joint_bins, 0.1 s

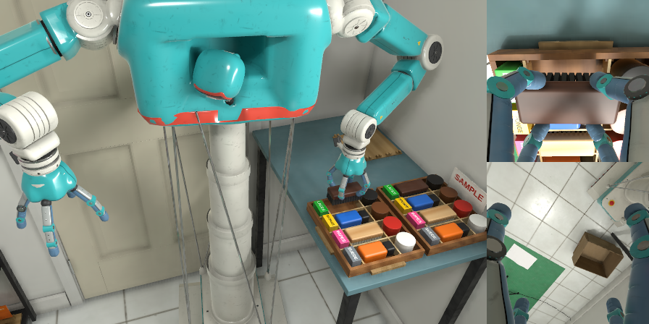R joints 37 70 -35 125 -101 98 146, 355 -333 328, 0 0 -100, 0 100 0, 126, tips 0 -73 123, 72 0 123, 0 72 123, -72 0 123. L joints -28 61 -42 135 18 -71 19, 77 332 90, 0 0 -100, -81 59 0, 59, tips 0 37 123, 37 0 123, 0 -36 123, -36 0 123. Torso joints 657. Base. Camera 918 -69 864, -79 10 -61, 12 99 0

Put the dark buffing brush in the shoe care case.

128 128 128 128 128 128 128 255 128 128 128 128 128 128 128 128 128 128 128 128 130 124 126 120 127 132 126 90 128 130 129 130 128 129 128 126 129 126 128 129 128 128 128 128
